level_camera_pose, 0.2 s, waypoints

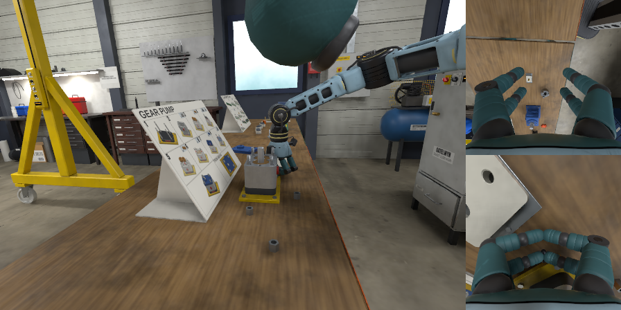R 149 300 746, 1 100 1, 62 0 -78, 0, tips 19 -6 108, 19 7 108, -19 8 107, -19 -7 108. L -29 -17 27, 0 100 0, 98 0 -18, 57, tips 18 37 131, 19 -36 131, -19 -37 131, -19 37 131. Base. Camera 294, -1 27 96, 100 5 0
R537575437501600501562500422000t500500500i500500500m500500500r500500500 L493496257500600500598500482057t500500500i500500500m500500500r500500500 B500500500

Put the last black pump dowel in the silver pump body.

R539576437501600501562500422000t500501500i500498499m500498499r500503498 L493496257500600500598500482058t500501500
